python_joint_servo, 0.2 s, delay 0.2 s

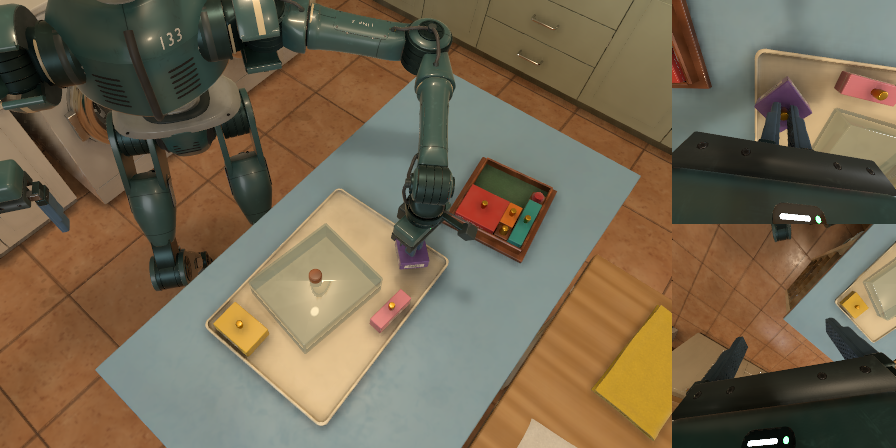R joints 107 42 -72 99 -72 116 -117, 420 -190 1129, 0 0 -100, 0 100 0, 110. L joints 76 71 -82 92 -95 84 52, 455 427 862, 1 0 -100, 51 -86 0, 11. Torso joints 352. Base. Camera 876 150 1737, -50 14 -86, 25 97 1
right.servo_j([1.860, 0.727, -1.265, 1.724, -1.253, 2.016, -2.036])
right.gripper.move(0.110)
left.servo_j([1.325, 1.236, -1.436, 1.605, -1.657, 1.470, 0.903])
left.gripper.move(0.011)
torso.move(0.352)
base.move(0.000, 0.000, 0.000)

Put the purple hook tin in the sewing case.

left.servo_j([1.417, 1.331, -1.359, 1.556, -1.611, 1.633, 0.952])
left.gripper.move(0.000)
